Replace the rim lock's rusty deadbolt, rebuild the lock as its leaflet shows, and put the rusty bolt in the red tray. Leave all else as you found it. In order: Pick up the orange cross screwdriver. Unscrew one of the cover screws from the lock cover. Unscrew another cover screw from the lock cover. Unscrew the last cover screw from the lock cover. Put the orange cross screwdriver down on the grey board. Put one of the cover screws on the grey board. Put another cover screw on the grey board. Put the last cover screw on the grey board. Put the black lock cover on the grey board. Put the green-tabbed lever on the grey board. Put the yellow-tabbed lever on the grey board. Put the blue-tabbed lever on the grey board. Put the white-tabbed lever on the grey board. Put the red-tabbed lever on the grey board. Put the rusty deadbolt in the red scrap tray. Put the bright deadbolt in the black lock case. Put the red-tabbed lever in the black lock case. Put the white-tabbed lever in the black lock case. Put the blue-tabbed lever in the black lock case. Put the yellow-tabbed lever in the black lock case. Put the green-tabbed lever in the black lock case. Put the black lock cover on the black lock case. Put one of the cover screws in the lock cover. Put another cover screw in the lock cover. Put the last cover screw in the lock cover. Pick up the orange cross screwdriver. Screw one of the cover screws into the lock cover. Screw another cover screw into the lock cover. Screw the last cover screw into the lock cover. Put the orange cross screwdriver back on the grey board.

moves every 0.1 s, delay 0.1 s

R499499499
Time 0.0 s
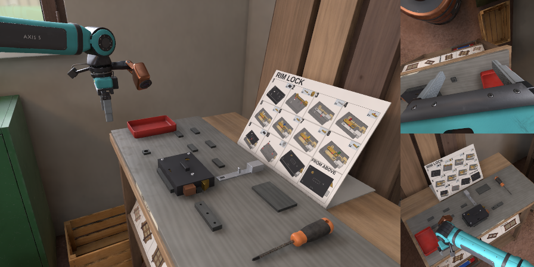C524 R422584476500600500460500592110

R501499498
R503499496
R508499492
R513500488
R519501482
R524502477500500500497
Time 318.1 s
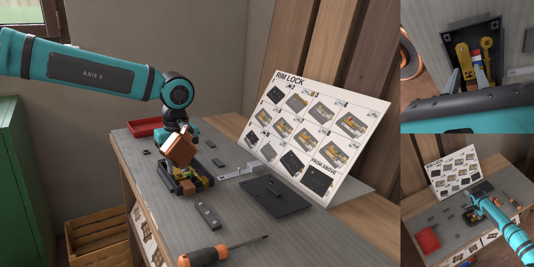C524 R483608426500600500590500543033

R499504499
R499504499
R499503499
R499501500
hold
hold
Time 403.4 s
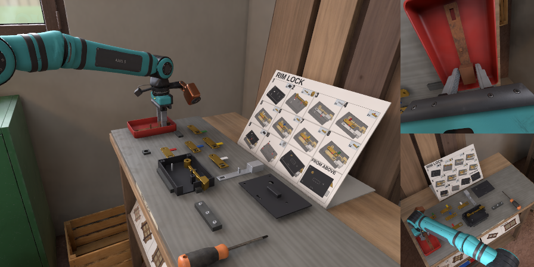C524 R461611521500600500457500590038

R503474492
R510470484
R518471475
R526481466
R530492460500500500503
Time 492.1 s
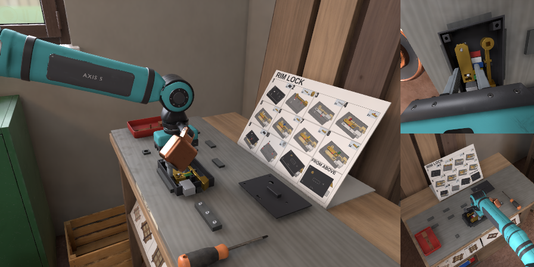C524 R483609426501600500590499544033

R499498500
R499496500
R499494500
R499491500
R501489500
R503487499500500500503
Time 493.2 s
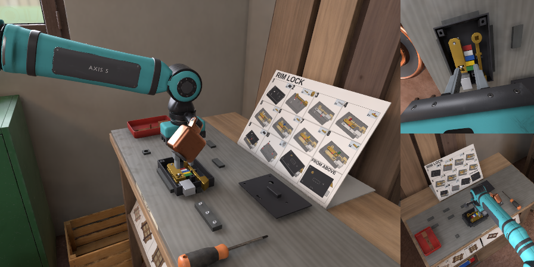C524 R489602425500600500590500544029

R550500484
R550499484
R549499485500501500503
R549499483
R549499481500500499496
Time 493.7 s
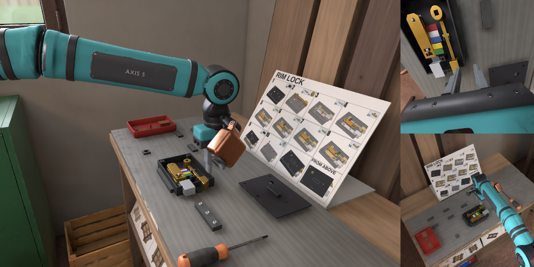C524 R511602418500600500590500544031

R549499479
R548499479
R547500481
R546502483
R539508486
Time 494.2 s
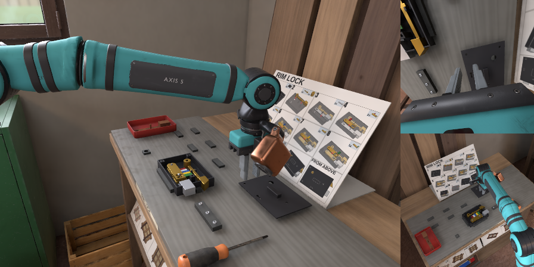C524 R533602410500600500590500544027

R530514488
R519514492
R511511496
hold
hold
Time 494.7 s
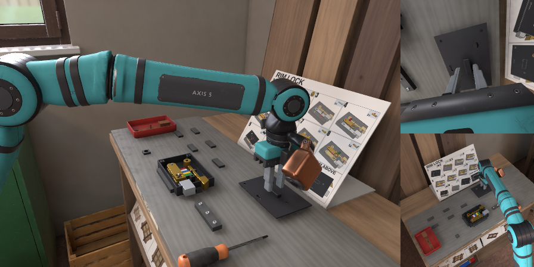C524 R546607405500600500590500544027

R499499500
R499499500
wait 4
R498498502
hold
hold
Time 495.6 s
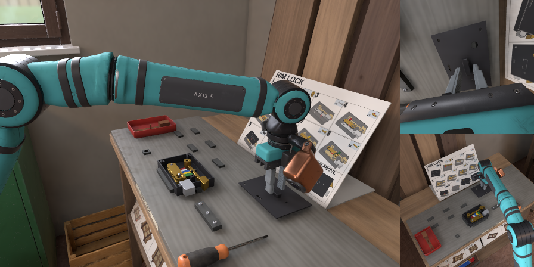C524 R547608405500600500590499544027

hold
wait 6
R499499501
R499500501500500500503
R499502501
R498503501500500500494
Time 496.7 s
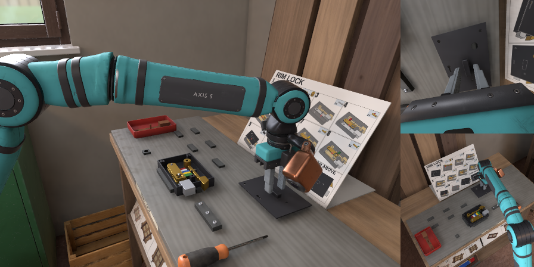C524 R547608405500600500590499544030

R498504501
R497504501
R498504501
R498503501
hold
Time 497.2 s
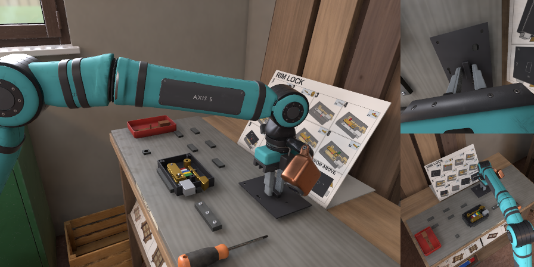C524 R546611406500600500590500544024

R499500500500500500503
R499499500
R499499500500500500473
hold
hold
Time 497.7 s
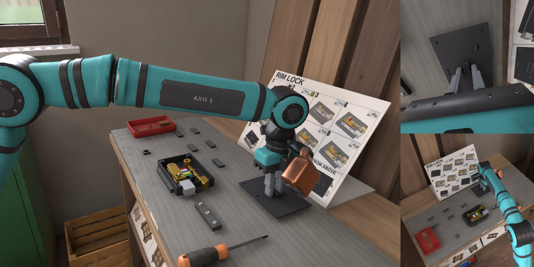C524 R546611406500600501590500544014

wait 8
R498496500
R498492500
R496485501
R493478503
R486474507
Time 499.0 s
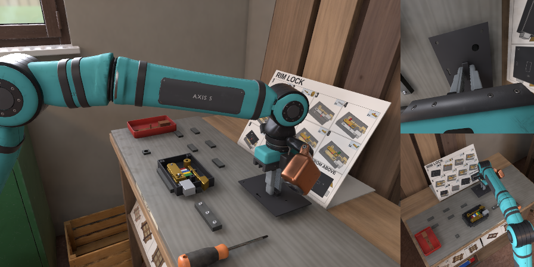C524 R546609406500600500590500544014

R478473510
R468479514
R462486516
R459493517
R459495518
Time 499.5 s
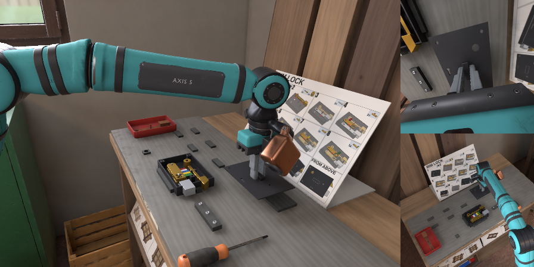C524 R534601411500600500590499544014

R458495519
R458495518
R457495517
R457496516
R457497516
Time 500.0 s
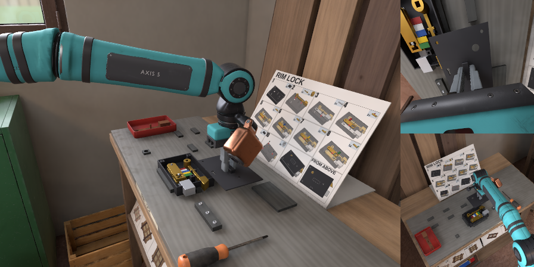C524 R516600418500600500590499544014

R456497517
R457496517
R459495517
R461498516
R464503515
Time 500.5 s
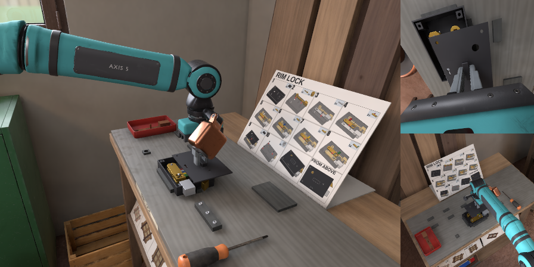C524 R498600425500600500590499544014

R471507512
R480509508
R488508505
R494506502
hold
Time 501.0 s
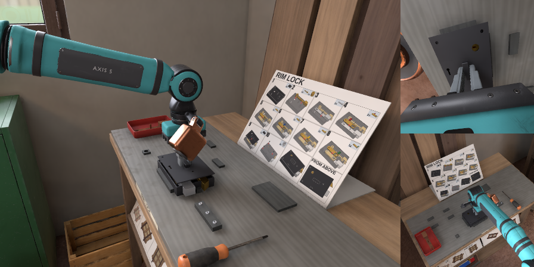C524 R488604430500600500590500544014

R499499500
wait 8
R499498500
R499499500
R499500500
R499501500
hold
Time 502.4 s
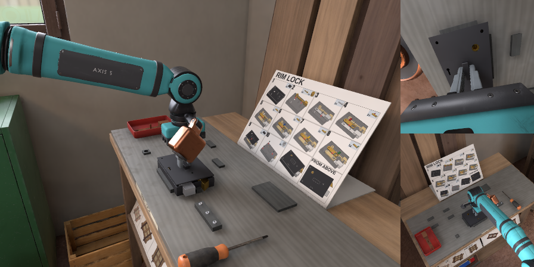C524 R488605430500600500590500544014

R499500500
R499500499
R500500500
R500500500
hold
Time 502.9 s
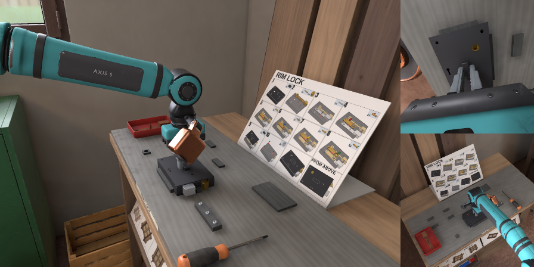C524 R488606430500600500590500544014

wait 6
R499499499
hold
R499498499
hold
R499498498
hold
hold
hold
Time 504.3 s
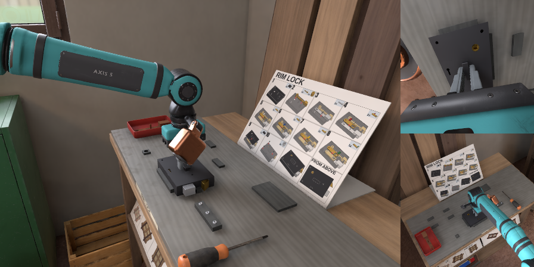C524 R488606430500600500590500544014

hold
hold
hold
hold
hold
hold
hold
hold
R499498500
hold
hold
hold
R499498501
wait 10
R499498499
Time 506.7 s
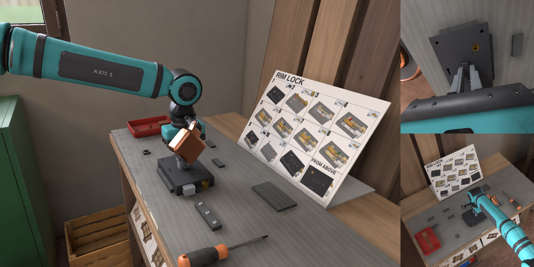C524 R488606430500600500590500544014

hold
hold
R499498499
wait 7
R499499500500500500514
R499499500500500500508
hold
hold
hold
hold
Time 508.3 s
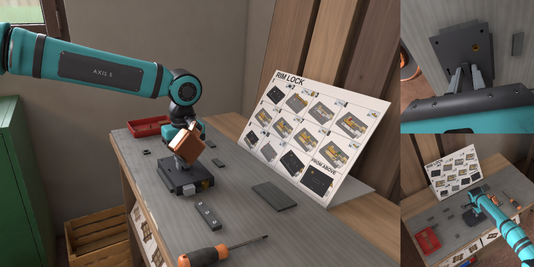C524 R488606429500600500590500544022

hold
hold
hold
hold
R499499499
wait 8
R499496499
R500493498
R501487495
R504484490500500500497
R507484479
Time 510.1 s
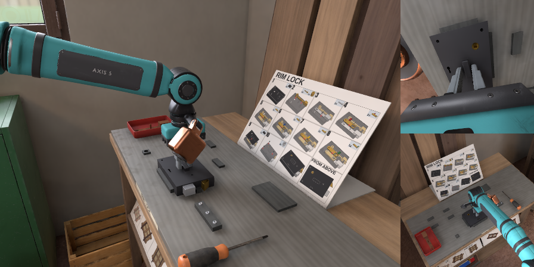C524 R488605429500600500590500544022

R511487469
R513493461
R515498457
R515502454
R514504454499500500503
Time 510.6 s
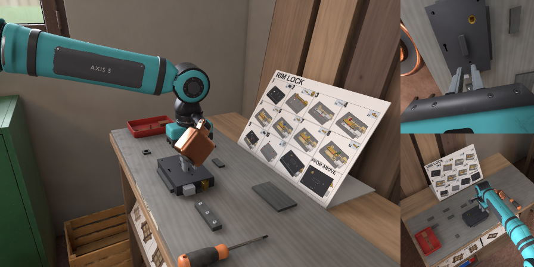C524 R493600416500600501590500544019

R512506456
R510508461499500499496
R508513469
R505516478
R503514487
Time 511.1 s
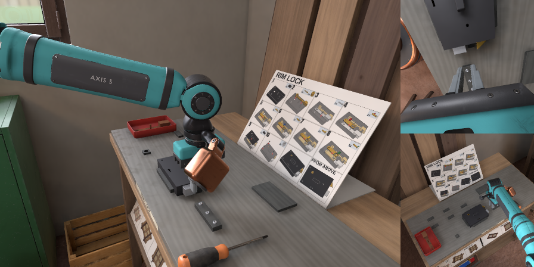C524 R499604397500600500590500544018

R501510492
hold
R499501499
hold
hold
